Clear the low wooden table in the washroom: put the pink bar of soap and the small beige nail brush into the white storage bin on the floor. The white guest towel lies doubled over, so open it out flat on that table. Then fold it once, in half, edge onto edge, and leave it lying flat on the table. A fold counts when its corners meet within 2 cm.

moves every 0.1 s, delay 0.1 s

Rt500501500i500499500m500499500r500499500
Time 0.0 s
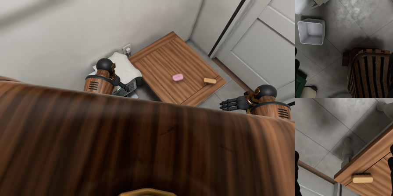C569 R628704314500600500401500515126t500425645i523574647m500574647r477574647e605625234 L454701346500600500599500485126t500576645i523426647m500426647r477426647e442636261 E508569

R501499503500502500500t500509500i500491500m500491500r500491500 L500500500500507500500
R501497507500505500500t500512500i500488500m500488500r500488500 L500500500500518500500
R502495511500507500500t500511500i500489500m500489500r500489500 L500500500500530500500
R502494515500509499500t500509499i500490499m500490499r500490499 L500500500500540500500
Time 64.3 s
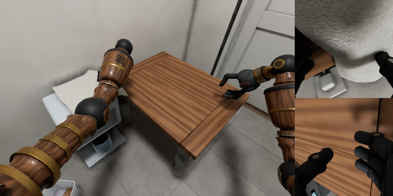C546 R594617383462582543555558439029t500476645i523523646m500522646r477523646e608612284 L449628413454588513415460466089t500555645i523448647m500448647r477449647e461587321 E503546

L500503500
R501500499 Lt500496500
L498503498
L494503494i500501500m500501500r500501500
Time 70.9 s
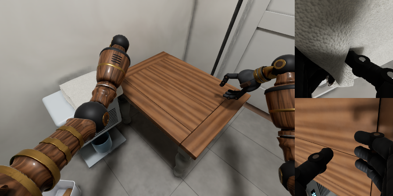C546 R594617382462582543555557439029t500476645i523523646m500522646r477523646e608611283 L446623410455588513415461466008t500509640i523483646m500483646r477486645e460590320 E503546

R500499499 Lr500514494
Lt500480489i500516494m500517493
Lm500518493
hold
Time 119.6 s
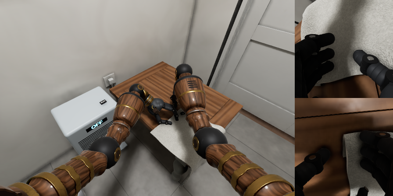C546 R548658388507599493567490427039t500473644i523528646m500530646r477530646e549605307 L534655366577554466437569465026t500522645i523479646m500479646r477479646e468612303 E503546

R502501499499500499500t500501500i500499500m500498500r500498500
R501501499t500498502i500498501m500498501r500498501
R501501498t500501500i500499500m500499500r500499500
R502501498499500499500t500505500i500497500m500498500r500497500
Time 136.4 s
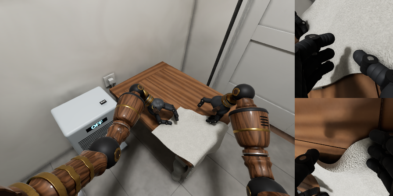C546 R579653377470590532560544433068t500455645i523543647m500541646r477541647e590627276 L534655365577553466437569465026t500522645i523479646m500479646r477479646e468612303 E503546

R507501497m500503501
Rm500503501r500505500
Rm500503501
Rr500505500
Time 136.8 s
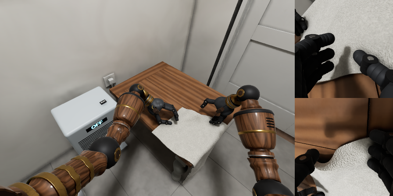C546 R583653375470590532560544433069t500455645i523543647m500542647r477542646e593627275 L534655365577553466437569465026t500522645i523479646m500479646r477479646e468612303 E503546

hold
Rm500504500
Rr500505501
hold
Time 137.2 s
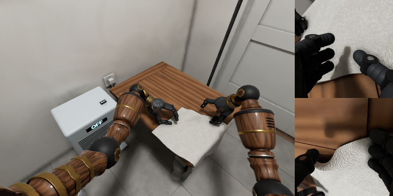C546 R583653375470590532560544433069t500455645i523543647m500542647r477543646e593627275 L534655365577553466437569465026t500522645i523479646m500479646r477479646e468612303 E503546

hold
hold
Rr500504500
hold
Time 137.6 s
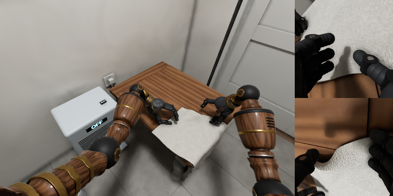C546 R583653375470590532560544433070t500455645i523543647m500543647r477543647e593626275 L534655365577553466437569465026t500522645i523479646m500479646r477479646e468612303 E503546

hold
Rm500503499
hold
hold
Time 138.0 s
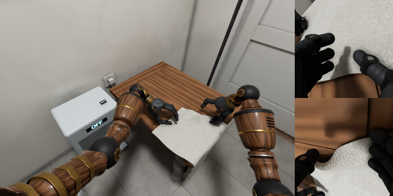C546 R583653375470590532560544433070t500455645i523543647m500543647r477543647e593626275 L534655365577553466437569465026t500522645i523479646m500479646r477479646e468612303 E503546

hold
hold
Rm500502501
hold
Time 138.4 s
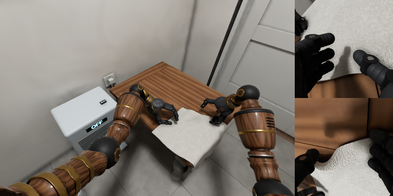C546 R583653375470590532560544433071t500455645i523543647m500544646r477543647e593626275 L534655365577553466437569465026t500522645i523479646m500479646r477479646e468612303 E503546

Rm500501501
hold
hold
Lt500505500
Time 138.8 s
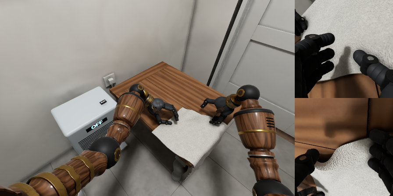C546 R583653375470590532560544433071t500455645i523543647m500544647r477543647e593626275 L534655365577553466437569465026t500522645i523479646m500479646r477479646e468612303 E503546

Rm500501500r500504499
R500500500
R498493501 Lt500505501
R494486503
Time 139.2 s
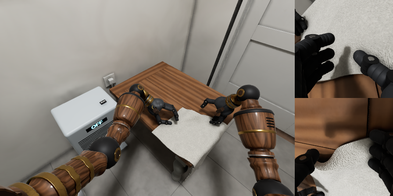C546 R583653375471590532560544433071t500455645i523543647m500544647r477543646e593626275 L534655365577553466437569465026t500523644i523479646m500479646r477479646e468612303 E503546

R488484506m500499500r500500501 Lt500505502
R481487509r500497501
R474493512
R472497513 Lt500504502
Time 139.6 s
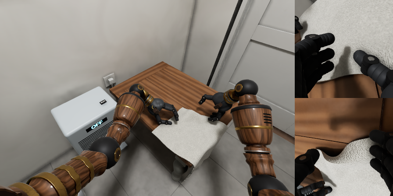C546 R578647378470590532560544434071t500455645i523543647m500544647r477546647e589626279 L534655365577553466437569465026t500523644i523479646m500479646r477479646e468612303 E503546

R476500511
R482503509
R491508506
R499511504
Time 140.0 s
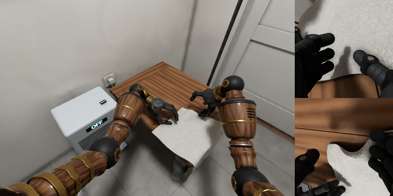C546 R568647382470590532561544433070t500455645i523543647m500543647r477544647e579626284 L534655365577553466437569465026t500522645i523479646m500479646r477479646e468612303 E503546

R503513503
R503512502
R505509502
R507505502
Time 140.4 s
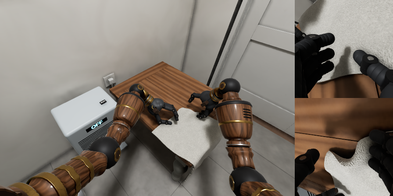C546 R568652384470590532561544434070t500455645i523543647m500543647r477543647e578626284 L534655365577554466437569465026t500522645i523479646m500479646r477479646e468612303 E503546

R509503502
R509502502r500501500
R509502502i500501500
R507502502r500503500
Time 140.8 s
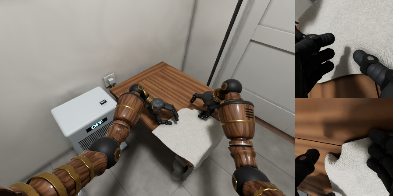C546 R571653385470590532560544433069t500455645i523542646m500542647r477541647e581625284 L534655366577554466437569465026t500522645i523479646m500479646r477479646e468612303 E503546

R505502501m500502500
Ri500502500r500504500
hold
Rm500503500r500505500
